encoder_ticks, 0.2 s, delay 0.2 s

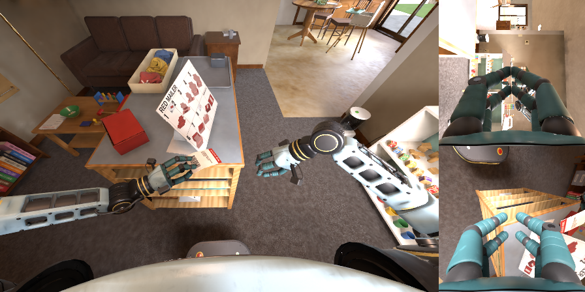R joints 9 61 -16 133 81 -79 -43, 368 -170 956, 10 50 -86, -1 86 50, 12, tips 18 -14 131, 19 14 131, -19 14 131, -19 -14 131. L joints 74 73 -124 128 -118 -34 -9, 382 77 990, 47 -88 0, 0 0 100, 0, tips 18 4 130, 19 -7 130, -19 -6 130, -19 5 130. Torso joints 722. Base. Head -3 53. Camera 127 -7 1418, 60 -3 -80, -5 -100 0
2150,2741,1866,3556,2971,1147,1562,12,18,-14,131,19,14,131,-19,14,131,-19,-14,131,2890,2881,641,3500,704,1664,1947,0,18,4,130,19,-7,130,-19,-6,130,-19,5,130,722,0,0,2048,2015,2647

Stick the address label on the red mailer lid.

2152,2740,1864,3556,2969,1146,1564,12,18,-14,131,19,14,131,-19,14,131,-19,-14,131,2891,2881,640,3499,702,1663,1949,0,18,-14,120,19,21,111,-19,19,115,-19,-16,117,722,-6,100,2017,2016,2647
